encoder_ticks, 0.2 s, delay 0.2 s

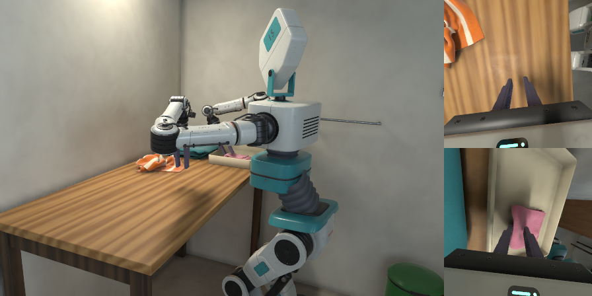R joints 101 26 -119 59 -61 105 106, 472 -267 842, -50 -11 -86, -84 -18 51, 32. L joints 83 60 -69 121 -83 97 -17, 386 223 898, 3 -14 -99, -98 -21 0, 30. Torso joints 264. Base. Camera -491 1243 1290, 54 -81 -23, -83 -56 4
3197,2339,699,2720,1357,3242,3252,32,2994,2735,1268,3428,1108,3154,1860,30,264,0,0,2048

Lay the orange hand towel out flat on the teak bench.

3296,2437,725,2895,1320,3150,3326,32,2994,2735,1268,3427,1107,3154,1859,30,264,0,0,2048
